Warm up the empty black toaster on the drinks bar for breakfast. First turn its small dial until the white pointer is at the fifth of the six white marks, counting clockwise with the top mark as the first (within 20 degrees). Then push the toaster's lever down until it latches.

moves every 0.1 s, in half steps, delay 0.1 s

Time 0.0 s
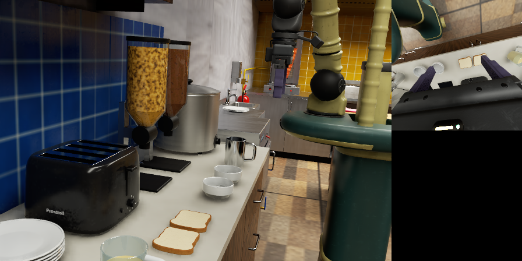C511 R558523508500600500471500404110e595428567

hold
R500502500
R500510500e500512500
R500522500e500524500
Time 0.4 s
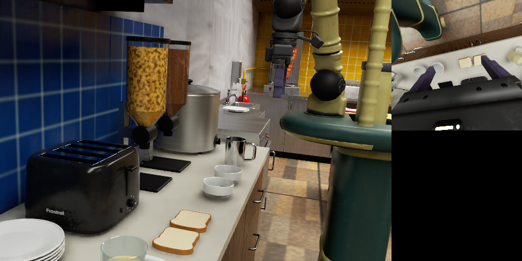C511 R558524508500600500471500404110e595429567

R500532500e502534501
R500540500e500540500
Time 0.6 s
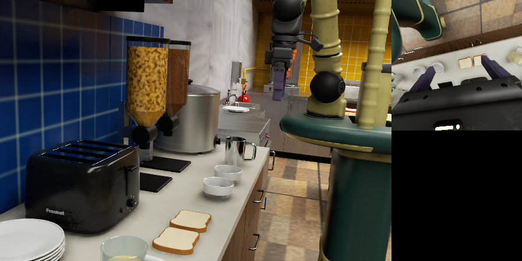C511 R558526508500600500471500404110e595431567

R502550501e498544499
R502552501e497544498
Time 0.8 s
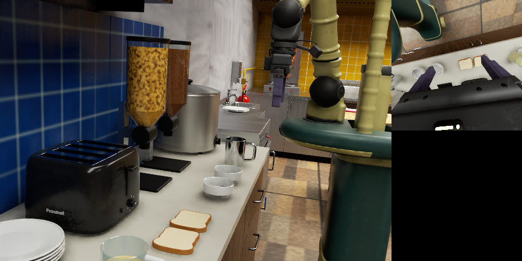C511 R558531508500600500471500404110e595435567

R500544500e498542499
R500542500e498542499
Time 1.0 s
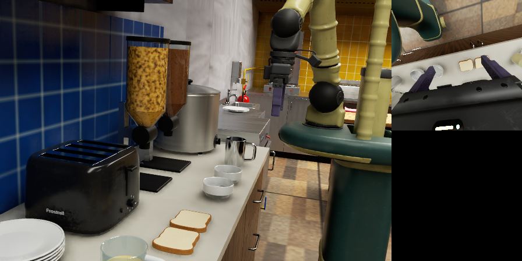C511 R558537508500600500471500404110e594440566

R500540500e500542500
R500540500e500542500
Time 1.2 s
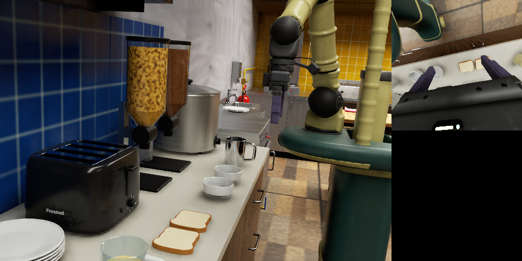C511 R558541508500600500471500404110e594445566

R500540500e500542500
R500542500e500542500
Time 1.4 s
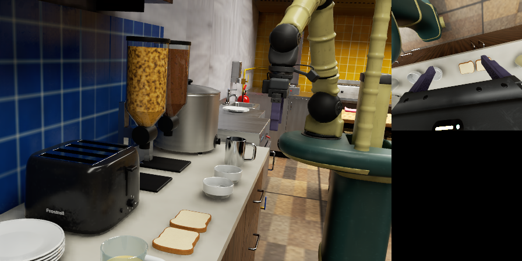C511 R558546508500600500471500404110e594449566

R500542500e500542500
R500542500e500542500
